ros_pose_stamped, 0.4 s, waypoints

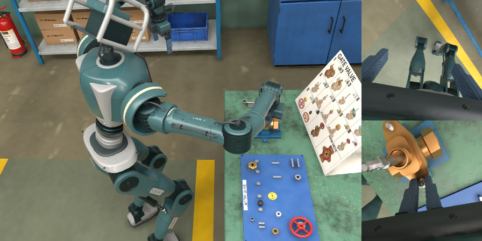R 490 -330 98, 12 15 -98, 60 -80 -5, 13. L 314 161 287, 0 0 -100, 0 -100 0, 110. Base. Camera -250 -1054 1196, 31 62 -72, 84 -53 -9
right_pose: {position: {x: 0.4899, y: -0.3297, z: 0.0982}, orientation: {x: -0.944, y: -0.314, z: -0.080, w: 0.054}}
right_gripper: {position: 0.0128}
left_pose: {position: {x: 0.3138, y: 0.1607, z: 0.2869}, orientation: {x: -1.000, y: -0.001, z: -0.001, w: 0.000}}
left_gripper: {position: 0.1100}
base: {forward: 0.0000, left: 0.0000, turn_left: 0.000}

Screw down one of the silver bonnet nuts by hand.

right_pose: {position: {x: 0.4889, y: -0.3292, z: 0.0980}, orientation: {x: -0.989, y: 0.115, z: -0.049, w: 0.084}}
right_gripper: {position: 0.0091}
left_pose: {position: {x: 0.3136, y: 0.1607, z: 0.2866}, orientation: {x: -1.000, y: -0.001, z: -0.001, w: 0.000}}
base: {forward: -0.0002, left: -0.0001, turn_left: 0.000}
